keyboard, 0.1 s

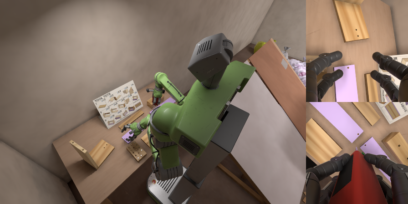R 52 872 814, -10 99 6, -8 -7 99, 21, tips 20 -17 145, 18 19 145, -18 16 145, -18 -16 145. L -169 977 560, -70 72 0, -54 -52 66, 50, tips 18 33 146, 18 -33 147, -18 -33 147, -18 33 147. Base. Camera 1158, 3 74 68, 100 -3 0

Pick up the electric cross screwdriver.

R> d2 f1 s23 q1 j1 x15 L> d2 f5 s7 k4 e5 j3
